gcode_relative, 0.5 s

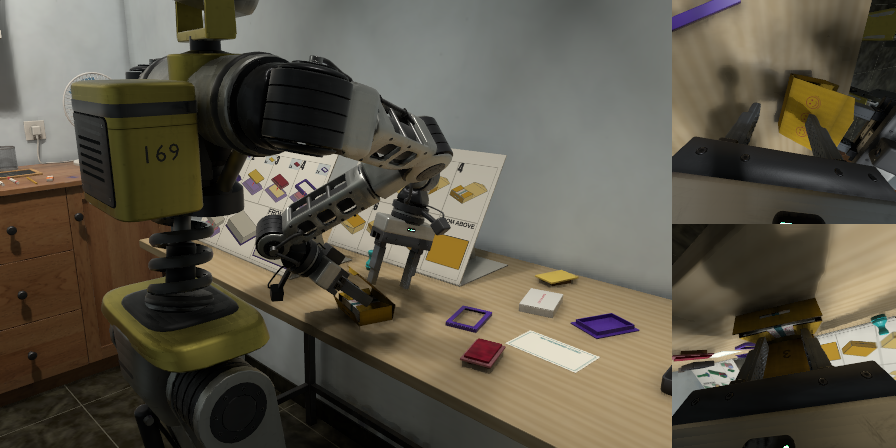R 326 13 41, 75 -20 -64, 26 97 0, 46. L 388 -6 60, -28 8 -96, -92 25 29, 64. Base. Camera -330 -755 461, 60 76 -27, 78 -62 -1

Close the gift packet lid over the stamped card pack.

T1 G91 G1 X-0.4 Y0.4 Z0.0
T2 G91 G1 X-6.7 Y1.6 Z-4.1
